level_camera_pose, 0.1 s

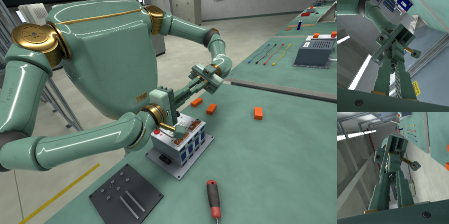R 19 225 416, 68 1 74, -1 100 0, 12. L 35 225 436, -67 0 -74, 65 46 -60, 10. Base. Camera 504, -9 57 82, 99 15 0
R505556354568501574499600500012 L509556359433500426565546440010 B500500500

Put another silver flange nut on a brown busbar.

R505556354568501574499600500027 L509556359433500426566546441008
